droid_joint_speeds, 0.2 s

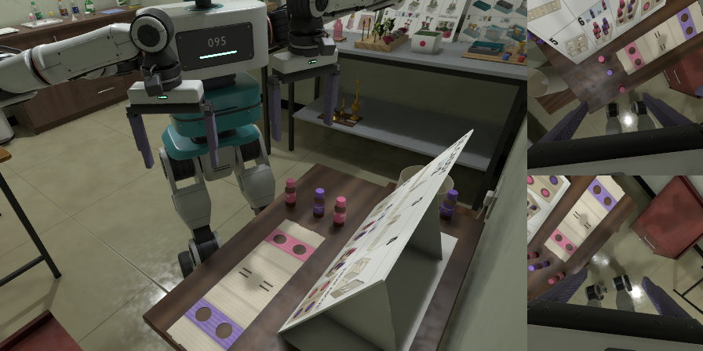R joints 99 45 -80 111 -77 103 -84, 403 -184 199, 0 0 -100, -47 -88 0, 128. L joints 115 28 -97 98 -68 92 -107, 432 91 221, 0 -1 -100, 6 -100 1, 128. Torso joints 280. Camera 1035 -267 582, -75 32 -58, 42 91 -5

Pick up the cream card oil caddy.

[-0.10, -0.31, -0.29, -0.66, -0.33, -0.26, 0.12, 0.00, 0.07, 0.05, -0.04, -0.21, 0.18, -0.05, 1.02, 0.17, -0.002]
